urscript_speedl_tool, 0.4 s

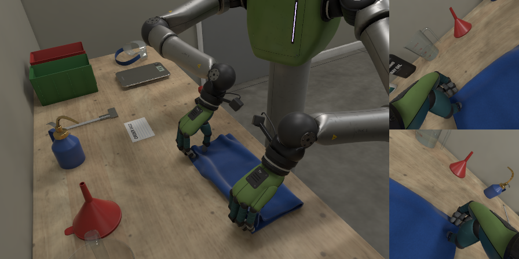R -40 551 669, 4 100 2, -90 5 -43, 24, tips 15 27 124, 21 66 126, 4 66 125, -12 67 121, -27 68 109. L 72 551 439, 5 100 3, 90 -5 43, 24, tips 15 -28 125, 21 -66 126, 4 -66 125, -12 -67 122, -28 -68 109. Camera 1476, -5 58 81, 100 9 0

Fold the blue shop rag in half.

speedl(in_tool([0.000, -0.002, -0.043, 0.00, 0.00, 0.00]), a=5) # right
rq_move(158) # right
set_thumb([0.000, -0.013, 0.000]) # right
set_index([0.000, 0.013, 0.000]) # right
set_middle([0.000, 0.014, 0.000]) # right
set_ring([0.000, 0.014, 0.000]) # right
set_little([0.000, 0.014, 0.000]) # right
speedl(in_tool([0.000, 0.003, -0.043, 0.00, 0.00, 0.00]), a=5) # left
rq_move(158) # left
set_thumb([0.000, 0.014, 0.000]) # left
set_index([0.000, -0.013, 0.000]) # left
set_middle([0.000, -0.014, 0.000]) # left
set_ring([0.000, -0.014, 0.000]) # left
set_little([0.000, -0.014, 0.000]) # left
